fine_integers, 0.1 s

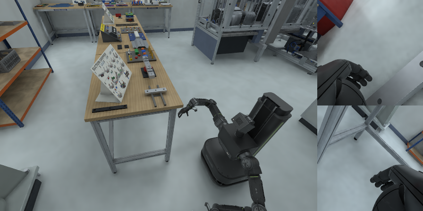R 360 -441 429, 0 0 -100, 100 0 0, 81, tips 13 -10 103, 18 89 104, 3 89 105, -11 90 102, -24 88 86. L 459 424 42, -1 -1 -100, -86 -51 1, 64, tips 12 -1 105, 18 -78 105, 3 -78 105, -11 -79 102, -23 -78 91. Base. Camera 908 569 1595, -19 -71 -67, -97 23 2
36018,-44092,42913,-22185,-22208,3,8060,1253,-1028,10332,1775,8899,10427,330,8948,10526,-1055,8990,10218,-2368,8784,8576,45917,42443,4199,27193,-15572,-25,6422,1237,-103,10457,1784,-7780,10501,344,-7791,10531,-1076,-7857,10187,-2286,-7757,9076,0,0,0

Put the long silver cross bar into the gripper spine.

36023,-44095,42906,-22189,-22211,5,8060,1253,-1026,10332,1776,8898,10428,330,8947,10526,-1056,8989,10218,-2368,8783,8577,45928,42446,3801,27223,-15589,7,6364,1264,-131,10400,1779,-7786,10497,341,-7771,10531,-1080,-7837,10189,-2321,-7940,9071,-7,22,1
